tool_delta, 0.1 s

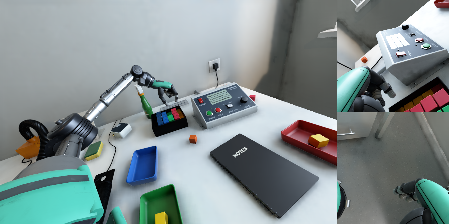R 240 601 -339, -24 94 -23, 67 33 66, 96, tips 15 -12 123, 21 106 124, 4 106 125, -13 107 122, -28 104 102. L -57 256 562, 8 100 1, -98 8 -19, 22, tips 15 -21 125, 15 -73 126, 6 -43 75, -10 -40 66, -21 -39 60. Base. Head 48 15. Camera 1118, -14 48 87, 96 28 0

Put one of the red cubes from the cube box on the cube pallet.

R500500500t500500500 L494503513500499501498t500499500i500501500m500500500r500500500l500500499 B500500500 E500501
